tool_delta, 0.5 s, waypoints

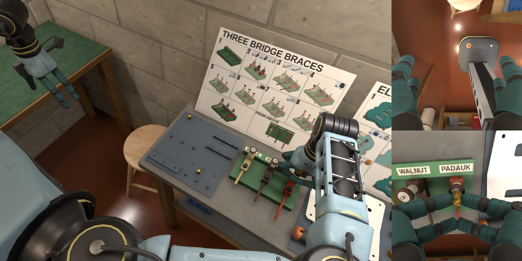R 295 619 294, 1 100 0, 82 -1 -57, 6, tips 19 -11 109, 19 12 108, -19 6 107, -19 -6 108. L -392 506 500, 0 100 0, 86 0 -52, 112, tips 19 66 131, 19 -66 131, -19 -66 131, -19 66 131. Base. Camera 1553, 2 81 59, 100 -2 0

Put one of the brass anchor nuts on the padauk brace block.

R507485501500499605494t500503499i500495497m500497498r500503498 L500500500500500500500 B500500500
